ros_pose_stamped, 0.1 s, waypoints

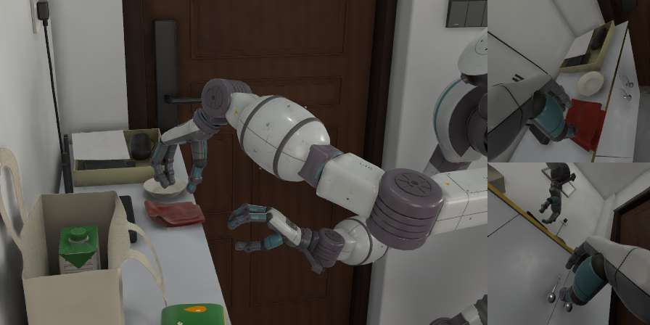R 738 -216 804, 95 -17 -27, 27 -4 96, 48, tips 21 24 153, 30 92 154, 6 93 154. L 909 -45 1045, 10 6 -99, -75 66 -4, 40, tips 21 -28 153, 30 -88 155, 6 -88 154. Camera 1044 1404 1679, -18 -91 -37, -98 19 1
right_pose: {position: {x: 0.7382, y: -0.2155, z: 0.8040}, orientation: {x: 0.612, y: 0.513, z: 0.385, w: 0.463}}
right_gripper: {position: 0.0481}
right_thumb: {thumb_x: 0.0214, thumb_y: 0.0238, thumb_z: 0.1532}
right_index: {index_x: 0.0298, index_y: 0.0920, index_z: 0.1544}
right_middle: {middle_x: 0.0059, middle_y: 0.0927, middle_z: 0.1544}
left_pose: {position: {x: 0.9091, y: -0.0451, z: 1.0451}, orientation: {x: -0.412, y: 0.909, z: 0.006, w: 0.060}}
left_gripper: {position: 0.0401}
left_thumb: {thumb_x: 0.0209, thumb_y: -0.0276, thumb_z: 0.1534}
left_index: {index_x: 0.0298, index_y: -0.0882, index_z: 0.1547}
left_middle: {middle_x: 0.0058, middle_y: -0.0881, middle_z: 0.1545}

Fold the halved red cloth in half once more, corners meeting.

right_pose: {position: {x: 0.7381, y: -0.2150, z: 0.8047}, orientation: {x: 0.610, y: 0.513, z: 0.385, w: 0.465}}
right_gripper: {position: 0.0482}
right_thumb: {thumb_x: 0.0214, thumb_y: 0.0236, thumb_z: 0.1534}
right_index: {index_x: 0.0298, index_y: 0.0918, index_z: 0.1545}
right_middle: {middle_x: 0.0059, middle_y: 0.0925, middle_z: 0.1540}
left_pose: {position: {x: 0.8844, y: -0.0808, z: 1.0155}, orientation: {x: -0.389, y: 0.917, z: 0.007, w: 0.088}}
left_gripper: {position: 0.0397}
left_thumb: {thumb_x: 0.0211, thumb_y: -0.0273, thumb_z: 0.1534}
left_index: {index_x: 0.0298, index_y: -0.0883, index_z: 0.1547}
left_middle: {middle_x: 0.0058, middle_y: -0.0882, middle_z: 0.1544}
